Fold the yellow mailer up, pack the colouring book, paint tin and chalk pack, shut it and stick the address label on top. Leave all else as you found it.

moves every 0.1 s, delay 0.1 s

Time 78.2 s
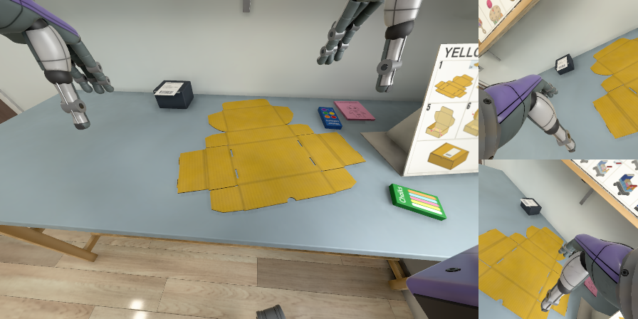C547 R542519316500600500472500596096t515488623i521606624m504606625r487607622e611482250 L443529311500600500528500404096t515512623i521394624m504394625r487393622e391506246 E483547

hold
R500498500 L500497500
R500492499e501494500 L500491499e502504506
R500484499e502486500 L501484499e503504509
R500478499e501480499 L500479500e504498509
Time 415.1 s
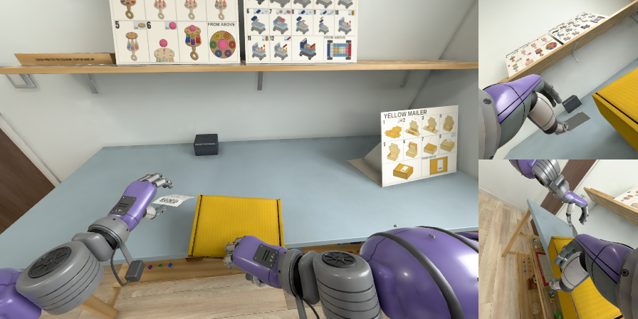C535 R501604288478595520419471550031t514524624i521570625m504570625r487560619e607553270 L450583324511571570488571430042t515482625i521425625m504425625r488424622e380564229 E500536

Rr500515504 Lt500499499
Rr500516504
Rr499517504
Rm500499500r499517504
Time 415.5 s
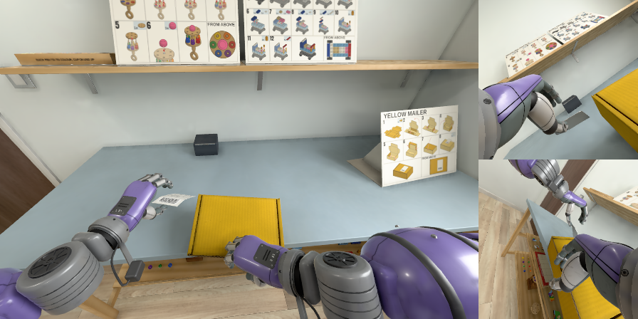C535 R501603288478595520419470550031t514524624i521570625m504571626r488564620e607553269 L450583324511571570488571430042t515481624i521425625m504425625r488424622e380564229 E500536

Rr499517504 Lt501500500
Rr499517504
Rr499518504
hold
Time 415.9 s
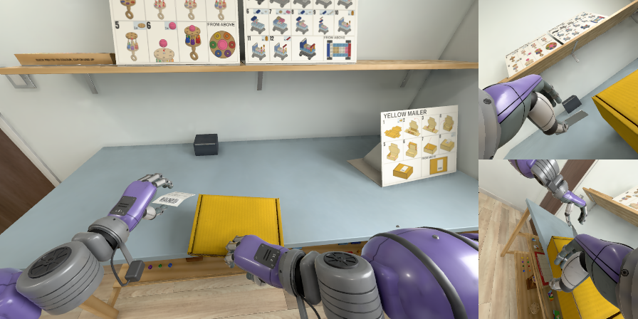C535 R502603289478595521419470551031t514524624i521570625m504570626r488567620e607553269 L450583324511571570488571430042t515481624i521425625m504425625r488424622e380564229 E500536

Rr499518504
R499505507
R499503512 Lt500500501
R498501516
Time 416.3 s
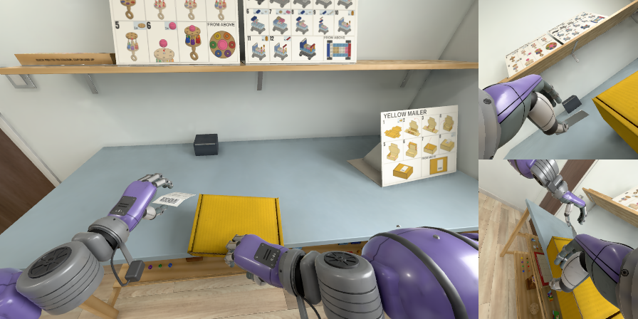C535 R501603289478595521419470551031t514524624i521570625m504570626r488572621e607553270 L450583325511571570488571430042t515481624i521425625m504425625r488424622e380564229 E500536

R496500516i500501500r499512502
R494496515t501497500i500503500m500502500r500508501e493486513 Lt499500500
R495491516t501500500i500501500m500501500r500501500e492483513
R496487515t500496500i500503500m500506500r501494499e495486509
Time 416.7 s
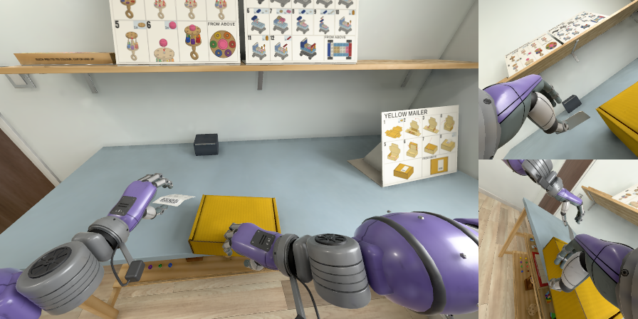C535 R500601295478596520419471551032t515523624i521571625m504570625r487586624e605549273 L450583324511571570488571430042t515481625i521425625m504425625r488424622e380564229 E500536

R498485514t500499500i500501500m500504500r501487498
R498485512t500495500i500504500m500505500r501492498
R499486512 Lt500500499
R499490509t500497500
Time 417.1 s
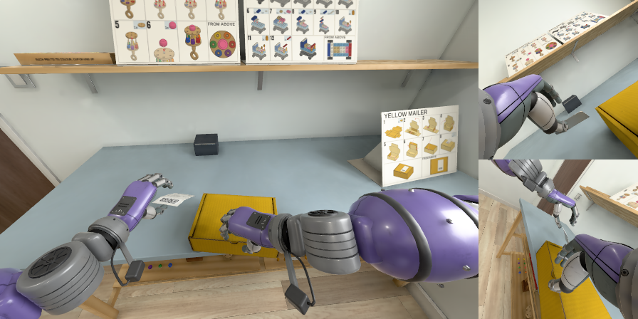C535 R498595301479596519419472551039t515520624i521573625m504575625r488576622e603543276 L450583324511571570488571430042t515481625i521425625m504425625r488424622e380564229 E500536

hold
hold
hold
hold
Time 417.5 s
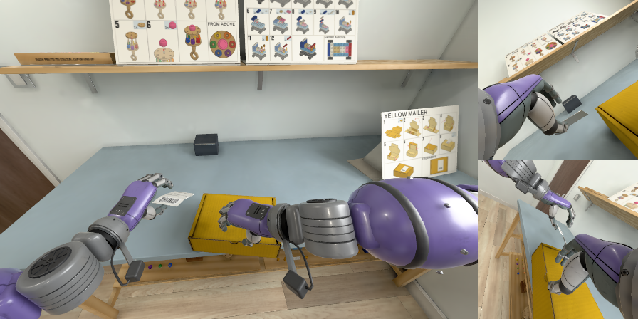C535 R498592303478596519419472551043t515518624i521576625m504577626r488577622e603541277 L450583324511571570488571430042t515481624i521425625m504425625r488424622e380564229 E500536

Lt501501500
R502501500
Lt501500501
hold
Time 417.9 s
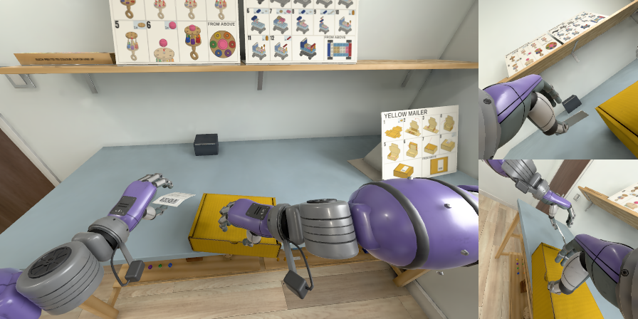C535 R499592303479596519419472551044t515518624i521576625m504577626r488577622e603541276 L450583324511571570488571430042t515482624i521425625m504425625r488424622e380564229 E500536

hold
hold
Lt499500500
hold
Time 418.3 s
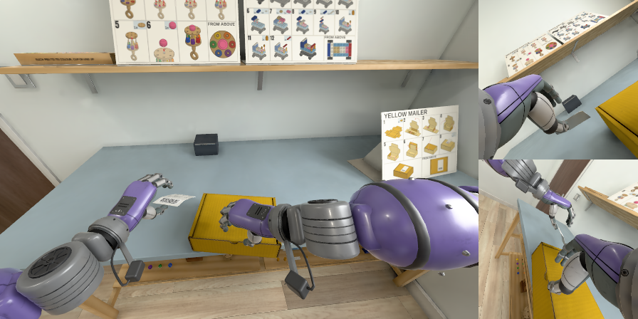C535 R499593303479596519419472551044t515518624i521576625m504577626r488577622e603541276 L450583324511571570488571430042t516482625i521425625m504425625r488424622e380564229 E500536

L500500502 B498500500
L500500504 B496500499
L500500506 B494500499
L500500508t500500499 B492500500
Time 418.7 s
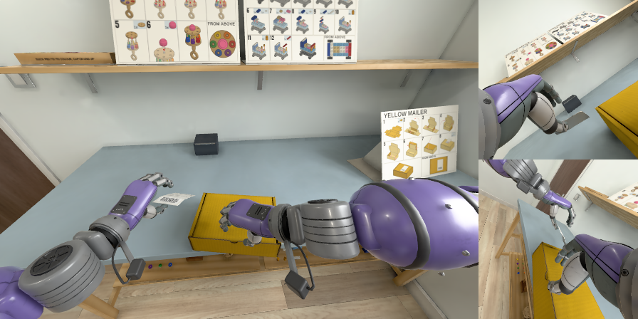C536 R499593303479596519419472551044t515518624i521576625m504577626r488577622e603541276 L450583325511571570488571430042t515482625i521425625m504425625r488424622e381564229 E500536

L500500510 B490500500
L500500512 B488500500
L500499514 B486500500
L500499514 B486500500
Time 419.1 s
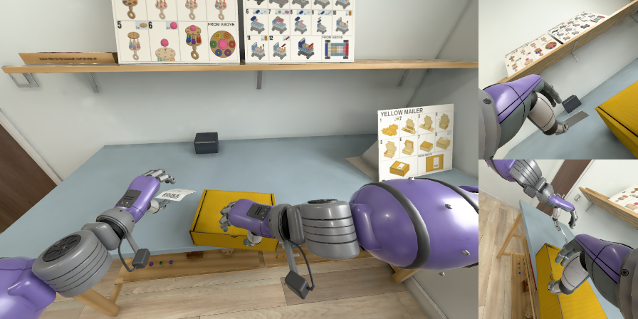C536 R499593303479596519419472551044t515518624i521576625m504577626r488577622e603541276 L450583330511571570488571430042t515482624i521425625m504425625r488424622e382567232 E500536

L500500515 B485500500
L500500516 B485500500
L500500514t500500501 B485500500
L500500515 B485500499
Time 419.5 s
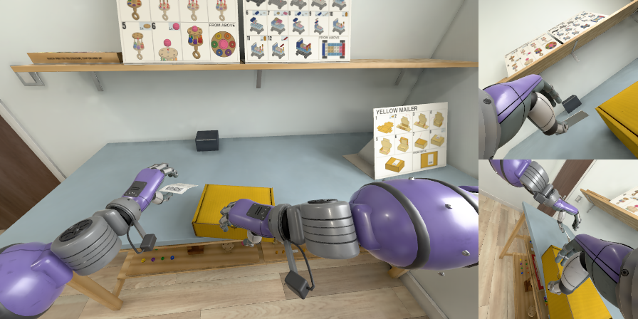C535 R499593303479596519419472551044t515518624i521576625m504577626r488577622e603541276 L450583337511571570488571430042t515482624i521425625m504425625r488424622e385570236 E500536

L500500515 B485500499
L500500513t500499500 B487500500
L500500512 B488500500
L500500510 B490500500
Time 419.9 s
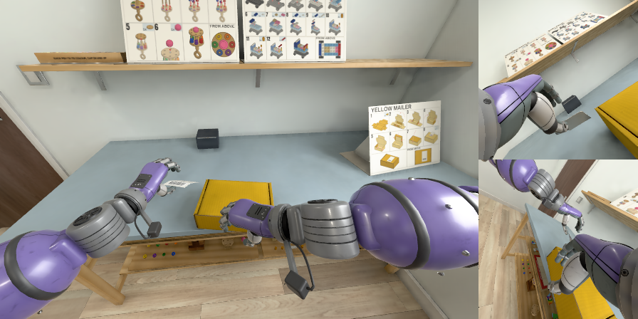C535 R499593303479596519419472551044t515518624i521576625m504577626r488577622e603541276 L450583343511571570488571430042t515482625i521425625m504425625r488424622e387572240 E500536

L500500508 B492500500
L500500506 B494500500
L500500504
L500500502 B499500500
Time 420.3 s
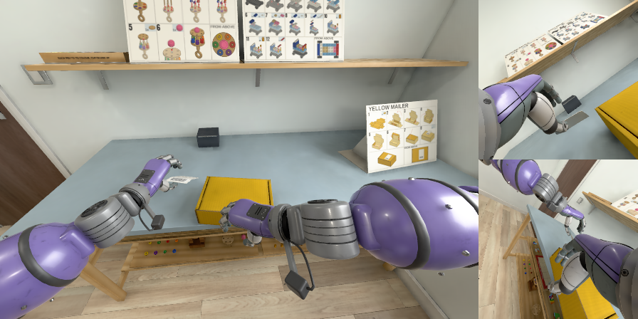C535 R499593303479596519419472551044t515518624i521576625m504577626r488577622e603541276 L450583347511571570488571430041t515481625i521425625m504425625r488424622e388573243 E500536

hold
hold
Lt500500499
hold
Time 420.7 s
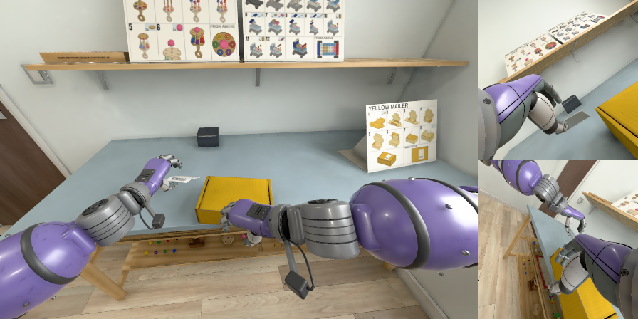C535 R499593303479596519419472551044t515518624i521576625m504577626r488577622e603541276 L450583347511571570488571430041t515481625i521425625m504425625r488424622e388573243 E500536

Lt500501500
hold
hold
hold
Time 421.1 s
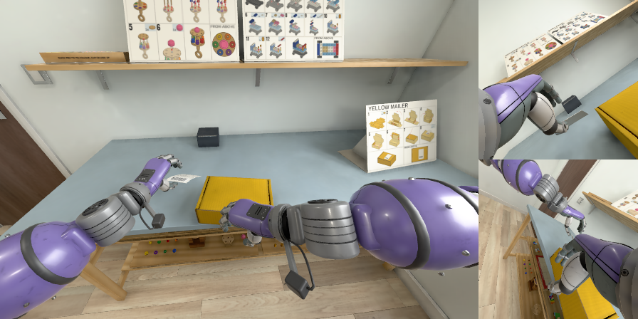C535 R499593303479596519419472551044t515518624i521576625m504577626r488577622e603541276 L450583347511571570488571430042t515482624i521425625m504425625r488424622e388573243 E500536

hold
hold
R500503500499500500500t500497500i500503500m500503500r500503500
R500506500498500499500t500498500m500502500r500502500
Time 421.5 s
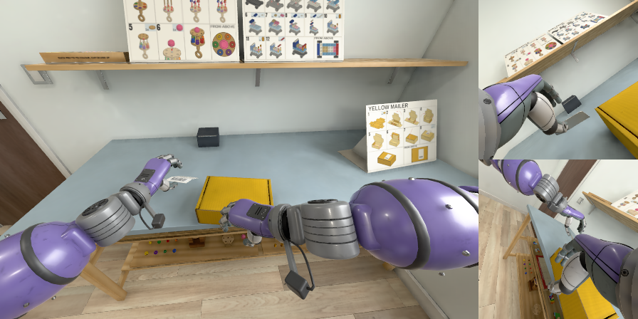C535 R499593303479596519419472551044t515518624i521576625m504577626r488577622e603541276 L450583347511571570488571430042t515482624i521425625m504425625r488424622e388573243 E500536

R500507500498500499500t500495500i500505500m500505500r500505500
R500506500498500499500t500498500i500502500m500501500r500502500
R500507499498500499500t500494500i500506500m500505500r500506500 Lt501499500
R500507500498500499500t500498500i500502500m500502500r500502500
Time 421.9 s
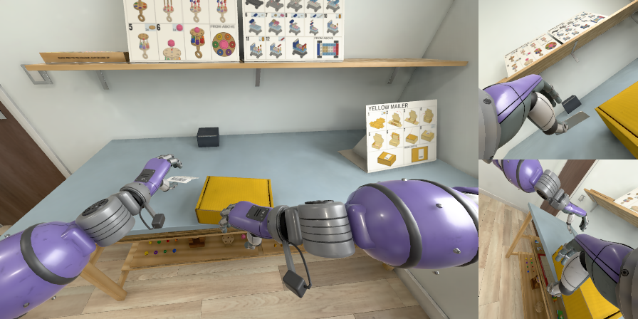C535 R499595303480597516418474552052t515514624i521580625m504581626r488581622e603542277 L450583347511571570488571430042t515482624i521425625m504425625r488424622e388573243 E500536

R500507500498500499500t500493500i500506500m500507500r500507500
R500506500498500499500t500498500i500502500m500502500r500502500
R500506500498500499500t500493500i500506500m500506500r500506500
R500509500498500499500i500505500m500505500r500505500
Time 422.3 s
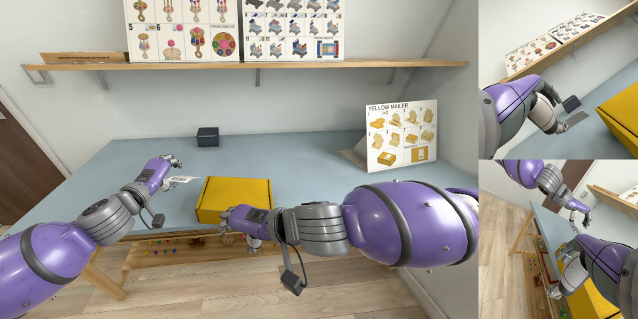C535 R499598303481597513418477553063t515508625i521586626m504586626r488587622e602543278 L450583347511571570488571430042t516481624i521425625m504425625r488424622e388573243 E500536

R500524503498500499500
R501535507 Lt499500500
R502525513e496510501
R502511519e496496505
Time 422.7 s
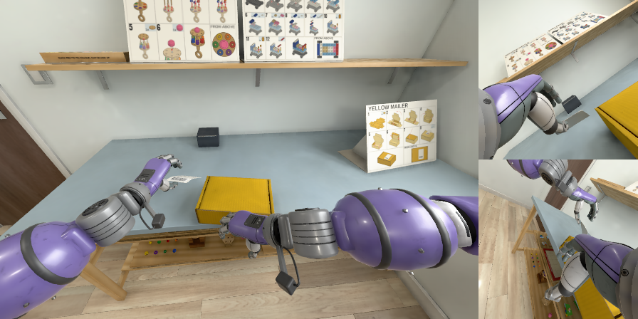C535 R499608304483598511418480553072t515503625i521590626m504591626r488591622e600548278 L450583347511571570488571430042t515481624i521425625m504425625r488424622e388573243 E500536

R502502521e495492506
R502500522
R502499524
R502500527
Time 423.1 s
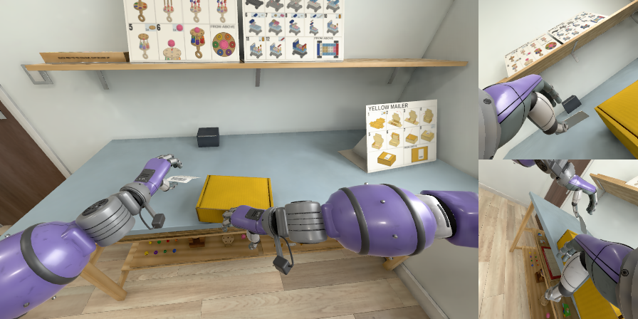C535 R500611313483598511418479553072t515503625i521590626m504591626r488591622e598546280 L450583347511571570488571430042t515481624i521425625m504425625r488424622e388573243 E500536

R503500529r499501500
R503500529
R502499525r499500499
R501499518
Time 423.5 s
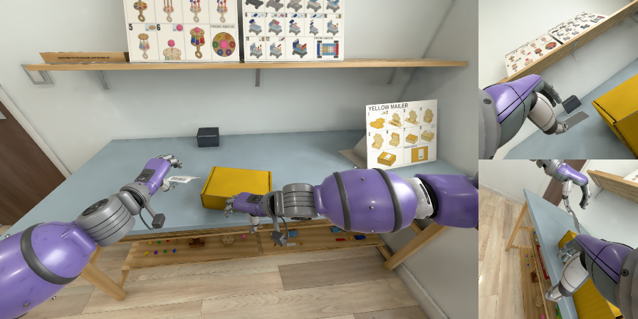C535 R501611325482598511418479553072t515503625i521590626m504591626r488591622e595541284 L450583347511571570488571430042t515481624i521425625m504425625r488424622e388573243 E500536

R500498503r499501500
R499493489r499501500
R499477486
R500460491e507473496 Lt500501500
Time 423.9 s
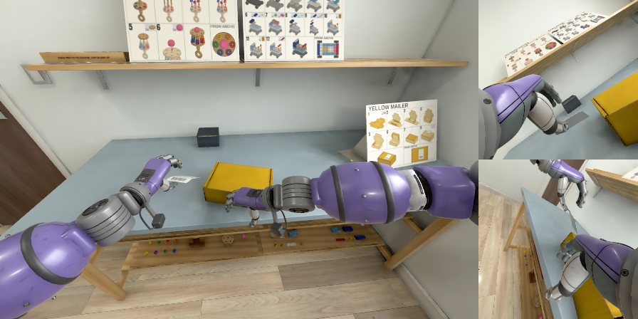C535 R501609327482598511418479553072t515503625i521590626m504591626r487592621e594539284 L450583347511571570488571430042t515481624i521425625m504425625r488424622e388573243 E500536

R500454496r501500500e504464497
R500458499e502465497
R500474500 Lt501500500
hold
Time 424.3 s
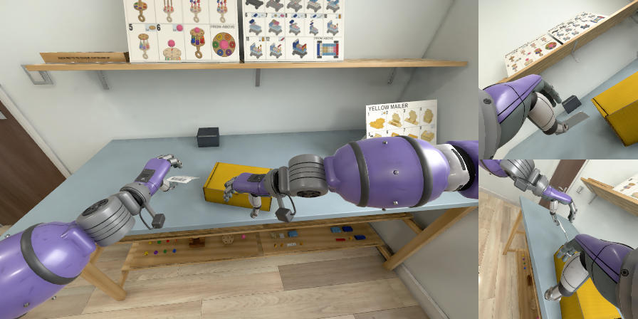C535 R501591325482598511418479553073t515503625i521590626m504591626r488592621e597526283 L450583347511571570488571430042t515482624i521425625m504425625r488424622e388573243 E500536

hold
hold
hold
hold
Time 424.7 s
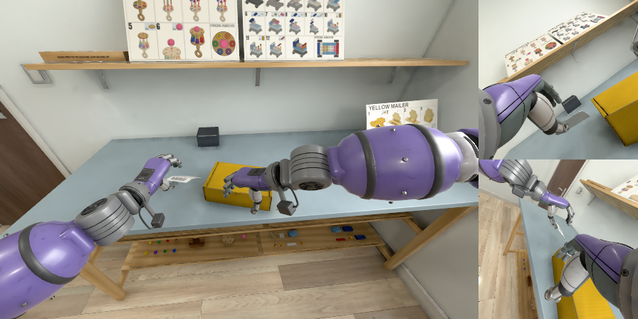C535 R501588325482598511418479553073t515503625i521590626m504591626r488592621e597524282 L450582347511571570488571430042t516482624i521425625m504425625r488424622e388573243 E500536

R499500500 Lt500499500
hold
Lt499499500
hold
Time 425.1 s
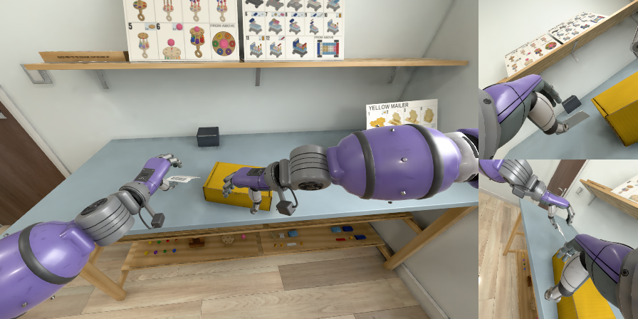C535 R501588325483598511418479553073t515503625i521590626m504591626r488592621e596524282 L450582347511571570488571430042t516482624i521425625m504425625r488424622e388573243 E500536

hold
hold
hold
R512492500r500497500
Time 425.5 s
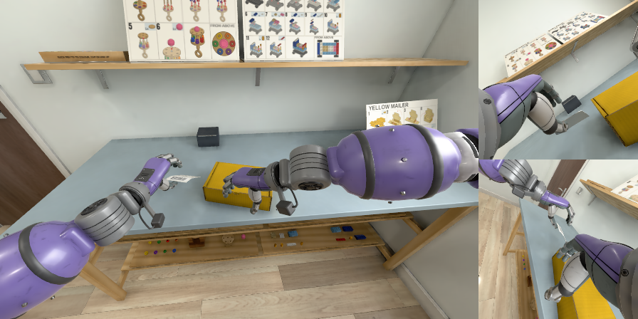C535 R501588325482598511418479553073t515503625i521590626m504591626r488592621e596524282 L450582347511571570488571430041t515481624i521425625m504425625r488424622e388573243 E500536

R524485500t501507500i499497500m501498499r500494500 Lt500501500
R527484502t500502500i500499500m500498500r500498500
R525487505499500499500t500504500i500496500m500495500r500495500 L500497500i500502500m500502500r500502500
R520491510498501497500t500504500i500496500m500495500e505488492 L501486501t501495500m500501500r500506500
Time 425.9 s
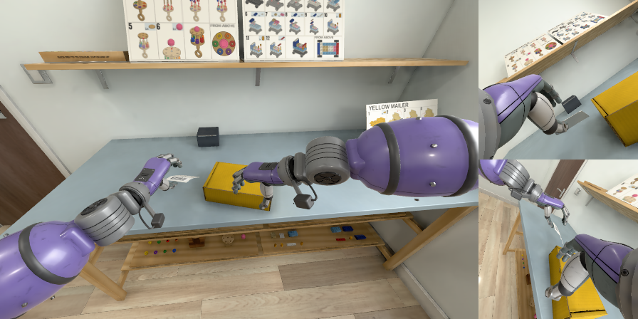C535 R509583325482598511418479553067t515507625i521589626m504589625r488587621e602519277 L450582347511571570488571430042t515481624i521425625m504425625r488424622e388573243 E500536

R516495514497501496500i500496500m500495500r500495500e498490499 L504474501t501490498i500505499m500502499
R513498517497502496500t500504500i500496500m500495500r500496500e495494503 L514476502t501485497i500506499m500503499
R512500519497502496500t500504500i500496500m500495500r500495500e494497505 L526485504t501490498
R511500520497502495500t500504500i500496500m500495500e494500506 L538492507t500493499i500504500
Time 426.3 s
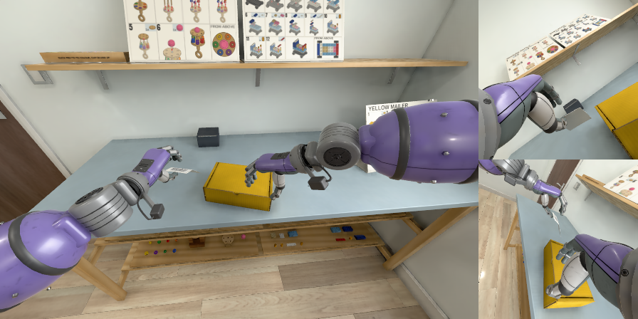C535 R517581331487599508418485555058t515511625i521584626m504583625r488582621e603516275 L453575347511571570488571430028t516472623i521430624m504427624r488430622e389571247 E500536

R511500520497502495500t500504500i500495500m500495500r500495500e493501507 L544497508t500499500i500501500
R511500520497502495500t500504500i500495500m500495500e492499507 L547500508500499500500t500498500i500501500
R511499520497502495500t500504500i500495500m500495500r500495500 L551501508t500501500i500499500
R511500519497502496500t500504500i500495500m500496500 L550503508t500499500i500501500
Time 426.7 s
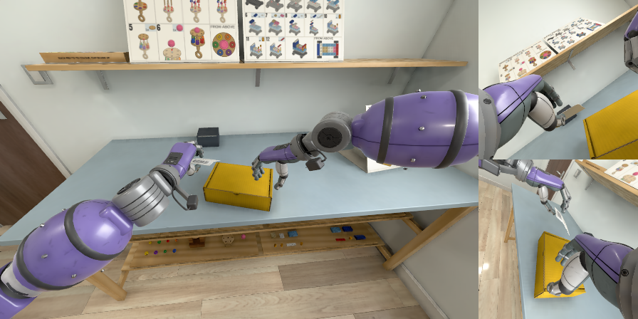C535 R522581339495600503419494558047t515515625i521578626m504576625r488576621e599516278 L471572351511571570489571430021t516466622i521433624m504429624r488430622e403580260 E500536

R511500520497502496500t500504500i500494500m500495500r500496500 L549503508t500502500i500499500e544511524
R511500520497502495500t500505500i500495500r500497500 L545504508t500499500i500501500e539507519
R510500521497502495500t500505500i500494500m500495500r500496500 L539507506500500500500t500501500i500499500e536507514
R511500521497502495500t500505500r500496500 L526514503t500498500i500501500e524508504
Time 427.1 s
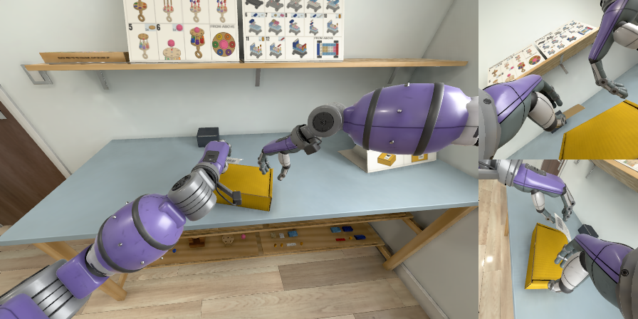C535 R527581348501600498420502560035t515520625i521571626m504571625r488572621e595517282 L492574354511571570489571430021t516467622i521433624m504429624r488430622e422586271 E500536

R511500520497502495500t500505500i500495500m500495500r500496500 L513518501t500497499i500501499m500501500e511508497
R510499520497502495500t500505500m500497500r500496500 L505512500t500492498i500507499m500506500r500501500
R510501518497502495500t500507498i500495499m500498499 Lr500505500
R506500511t501513497i500492498m500496499 Lt500495499m500505500r500506500
